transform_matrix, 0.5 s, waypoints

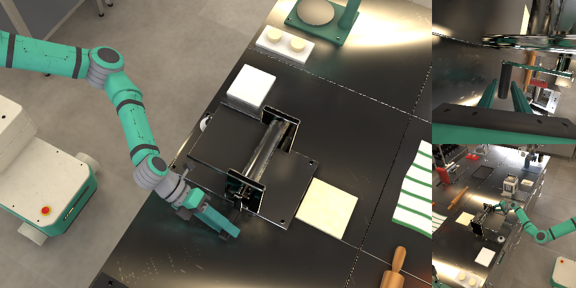R 916 13 42, 87 -1 -50, 50 0 87, 39. Camera 1049 -307 1188, -23 42 -88, 88 48 0
matrix: 0.009 0.497 0.868 0.916 1.000 -0.001 -0.010 0.013 -0.004 0.868 -0.497 0.042; gripper: 0.039

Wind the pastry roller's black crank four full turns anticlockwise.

matrix: 0.008 0.497 0.867 0.869 1.000 0.000 -0.009 0.016 -0.004 0.868 -0.497 0.071; gripper: 0.079
